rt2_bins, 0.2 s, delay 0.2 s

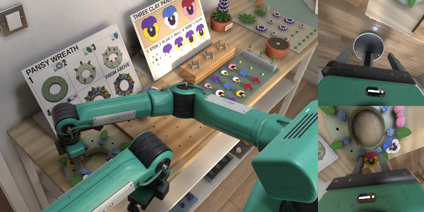R 685 -42 76, 1 1 -100, -90 44 0, 44. L 359 22 232, -1 0 -100, 0 -100 0, 110. Base. Camera 144 382 1019, 34 -60 -72, -85 -53 4

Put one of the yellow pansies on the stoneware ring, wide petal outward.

0 129 131 127 128 128 128 177 128 128 128 128 128 128 0 128 128 128
